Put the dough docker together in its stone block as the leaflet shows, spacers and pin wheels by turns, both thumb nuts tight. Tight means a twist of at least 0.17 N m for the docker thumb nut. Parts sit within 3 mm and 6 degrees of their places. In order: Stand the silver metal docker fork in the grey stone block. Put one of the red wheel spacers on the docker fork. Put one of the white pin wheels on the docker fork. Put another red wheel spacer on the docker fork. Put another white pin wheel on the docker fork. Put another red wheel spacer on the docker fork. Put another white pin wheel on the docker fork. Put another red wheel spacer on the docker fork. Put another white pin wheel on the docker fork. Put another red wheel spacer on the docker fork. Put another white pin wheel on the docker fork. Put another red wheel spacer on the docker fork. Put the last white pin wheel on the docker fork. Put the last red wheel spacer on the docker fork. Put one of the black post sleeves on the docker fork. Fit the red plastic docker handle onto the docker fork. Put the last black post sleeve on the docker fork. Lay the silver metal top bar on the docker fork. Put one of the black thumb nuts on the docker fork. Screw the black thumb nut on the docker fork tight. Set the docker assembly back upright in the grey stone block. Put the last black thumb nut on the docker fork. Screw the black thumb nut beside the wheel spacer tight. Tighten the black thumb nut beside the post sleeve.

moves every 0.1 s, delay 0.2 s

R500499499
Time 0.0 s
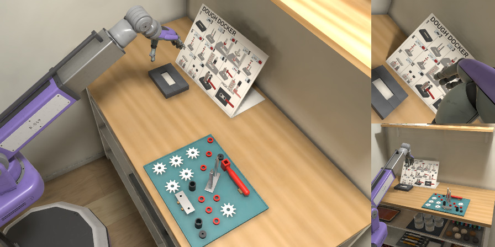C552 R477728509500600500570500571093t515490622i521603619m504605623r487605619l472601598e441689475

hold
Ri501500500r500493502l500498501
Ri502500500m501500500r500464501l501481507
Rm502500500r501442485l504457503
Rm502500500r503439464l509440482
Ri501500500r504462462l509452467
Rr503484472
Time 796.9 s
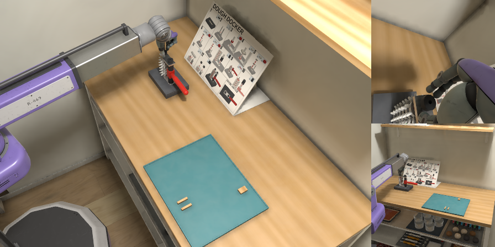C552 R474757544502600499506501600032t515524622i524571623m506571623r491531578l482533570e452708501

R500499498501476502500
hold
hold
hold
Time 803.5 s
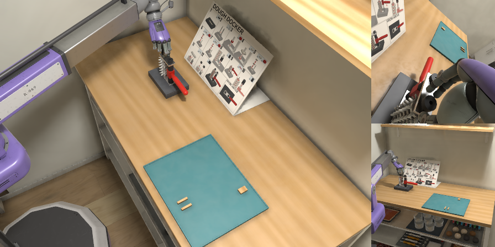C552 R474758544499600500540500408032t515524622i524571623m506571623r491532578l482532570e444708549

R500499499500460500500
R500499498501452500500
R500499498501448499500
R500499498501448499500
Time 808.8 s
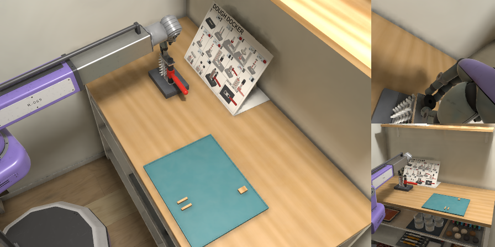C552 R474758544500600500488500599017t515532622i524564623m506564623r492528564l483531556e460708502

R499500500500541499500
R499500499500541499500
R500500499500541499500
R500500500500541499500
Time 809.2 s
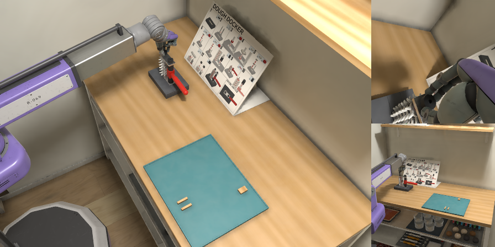C552 R474758544500600499544501590017t514532622i524564623m506564623r492528564l483531556e445709502

R500500500500541499500
R499500499500541499500
R499500499499541499500
R500500499499542500500
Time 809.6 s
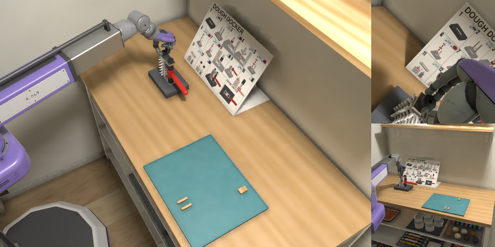C552 R474758544500600499585500552017t514532622i524564623m506564623r492528564l483531556e434709509

R501500499499542500500
R501500499499541500500t503511497r500500498
R500499499499541500500
R500499499499541500500
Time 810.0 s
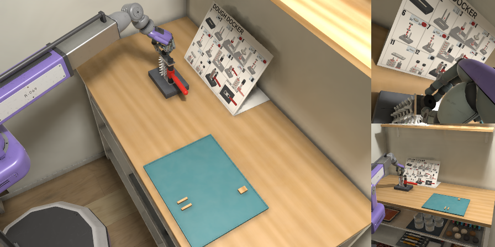C552 R474758544499600500600501498017t514532622i524564623m506564623r492528564l483531556e430709522

R500500499499542500500
R501500499499542500500
R501500498499539500500
R501500498499532500500
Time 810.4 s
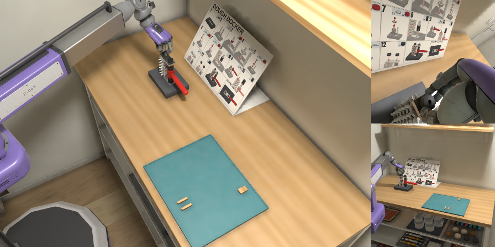C552 R474758544499600500583501444017t515531622i524564623m506563623r492528564l483531556e433708537

R501499498499522501500
R501499498499512501500
hold
R500500498
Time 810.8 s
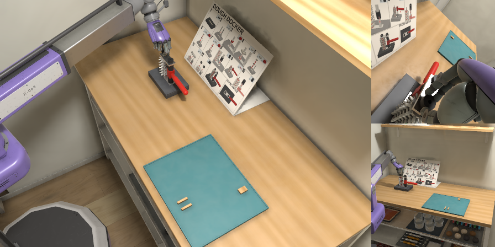C552 R474758544500600500550500413017t515531622i524564623m506563623r492528564l483531556e441708547

hold
Rt501511497i499496499
Rt501505499i500498500m500498499r500500499
Rt501500500i500501500m500501500r500501500
Rt500499500r499500500
Ri500501500m500501500r500500499
Rt500499500i500501500m500501500r500500499
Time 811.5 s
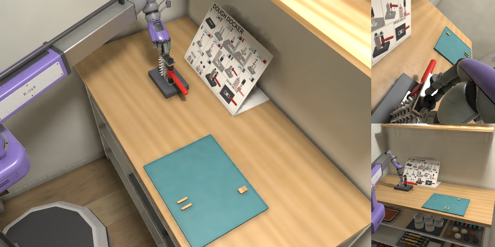C552 R474758544499600499547500412019t515530622i524565623m506564623r492529564l483531556e442709548

Rt500499500i500502500m500502500
Rt501494499i500506500m500506500r500500502l500500502
Rt501494499m500506500r500501507l500499505
Rt500496500r499501506l500500509
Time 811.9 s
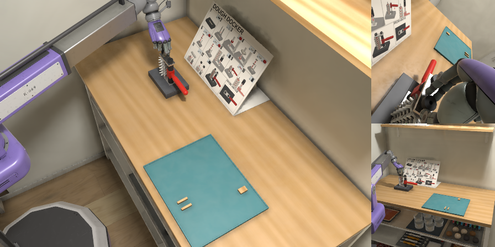C552 R474758544499600499547500412023t515528622i524567623m506566623r492529564l483531556e442709548

Ri500501500l500500508
Rr499501503l499501508
Rt500501500r500501503
Rr500501503l500502505
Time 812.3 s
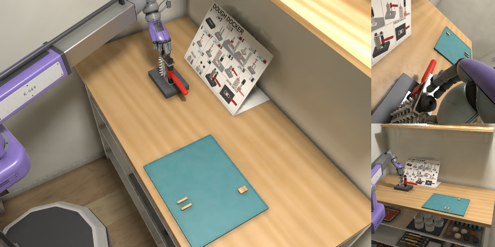C552 R474758544499600499547500412033t515523622i524571623m506571623r492530572l483531564e442709548

Rr500501503l501501502
Rr500501503l501501502
Rr500500502l500501502
hold
R500499498l500500501
hold
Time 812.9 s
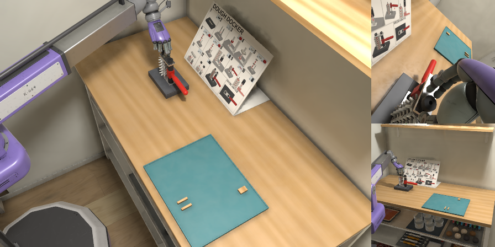C552 R474758544499600499547500412032t515524622i524571623m506571623r492531578l482532570e442709548

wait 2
R500499499500493500500
R500498499500483500500
R499498498501468500500
R499498498501454500500
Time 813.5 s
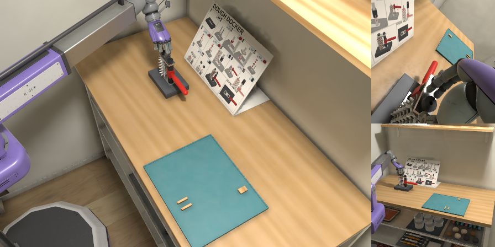C552 R474758544499600499553499415032t515524622i524571623m506571623r492531578l482532570e442709547

R499498498500446500500
R499498499500445500500
R500499499501445500500
R500499498502445499500
